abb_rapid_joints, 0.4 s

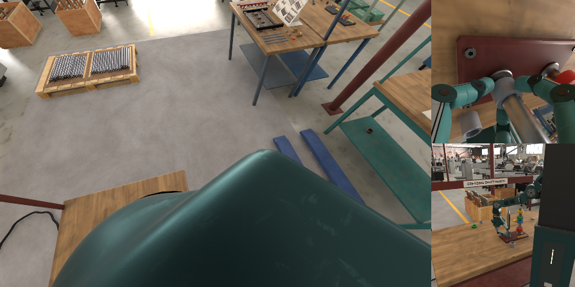R joints -99 30 42 6 -67 154, 36 375 55, 26 -48 -84, 48 -69 54, 35, tips 0 -22 153, 21 12 152, -27 16 155. Torso joints 842. Base. Camera 71 -51 919, 31 -38 -87, -78 -63 0
MoveAbsJ [-99.1,30.3,42.1,6.2,-67.1,153.9], vmax, fine, tool0;
g_MoveTo 35.3;
Set_thumb [0.0,-21.6,152.7];
Set_index [21.4,12.3,152.5];
Set_middle [-27.3,15.8,155.4];
Set_torso [841.8];
Set_base [0.0,0.0,0.0];

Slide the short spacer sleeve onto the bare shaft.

MoveAbsJ [-99.0,30.8,39.7,6.4,-64.9,153.5], vmax, fine, tool0;
g_MoveTo 20.7;
Set_thumb [0.0,-21.5,152.4];
Set_index [12.0,7.4,148.6];
Set_middle [-16.7,9.8,151.7];
Set_base [-0.2,0.0,0.0];
